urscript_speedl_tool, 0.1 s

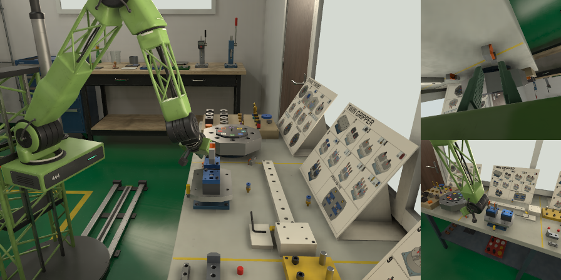R -14 499 1141, 31 71 63, -90 0 44, 29. Camera 535, 0 35 94, 100 0 0

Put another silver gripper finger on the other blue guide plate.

speedl(in_tool([0.039, 0.005, 0.036, 0.00, 0.00, 0.00]), a=5)
rq_move(188)
